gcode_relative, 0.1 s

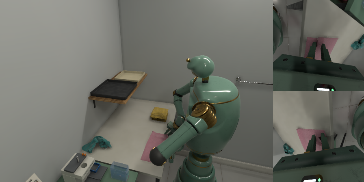R 278 -138 23, 56 0 -83, -83 -3 -56, 18. L 291 156 26, 56 -1 -83, 83 3 56, 18. Base. Camera 144 1048 1010, 29 -85 -43, -95 -30 -3

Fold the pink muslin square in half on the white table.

T1 G91 G1 X-0.8 Y0.1 Z0.4 A0.4 B0.4 C0.1 S17.8
T2 G91 G1 X-1.8 Y-0.3 Z0.5 A0.3 B0.4 C0.0 S18.0
